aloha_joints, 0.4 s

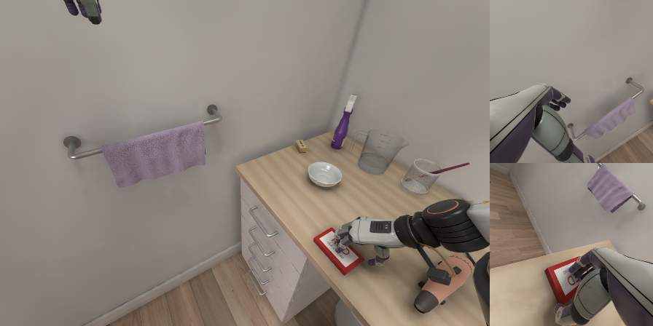R joints 52 113 -108 126 -13 3 70, 205 -418 812, 1 -3 -100, 87 50 -1, 61, tips 15 10 122, 21 86 123, 4 85 123, -13 86 119, -27 87 105. L joints 106 5 -54 73 55 -111 54, 572 -40 1307, 0 0 -100, -100 0 0, 93, tips 15 10 122, 21 -103 119, 4 -105 123, -13 -106 119, -28 -102 98. Torso joints 407. Camera 120 -43 1327, 67 -39 -63, -50 -86 0
[1.858, 0.091, -0.950, 1.278, 0.967, -1.945, 0.935, 1.00, 0.015, 0.010, 0.122, 0.021, -0.103, 0.119, 0.004, -0.105, 0.123, -0.013, -0.106, 0.119, -0.028, -0.102, 0.098, 0.913, 1.980, -1.894, 2.199, -0.235, 0.046, 1.228, 0.65, 0.015, 0.010, 0.122, 0.021, 0.086, 0.123, 0.004, 0.085, 0.123, -0.013, 0.086, 0.119, -0.027, 0.087, 0.105, 0.407]

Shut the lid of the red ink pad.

[1.858, 0.091, -0.950, 1.277, 0.966, -1.944, 0.935, 1.00, 0.015, 0.010, 0.122, 0.021, -0.103, 0.119, 0.004, -0.105, 0.123, -0.013, -0.106, 0.119, -0.028, -0.102, 0.098, 0.770, 2.003, -1.733, 2.227, -0.211, 0.055, 1.262, 0.67, 0.015, 0.010, 0.122, 0.021, 0.086, 0.123, 0.005, 0.088, 0.124, -0.013, 0.087, 0.119, -0.027, 0.087, 0.105, 0.407]
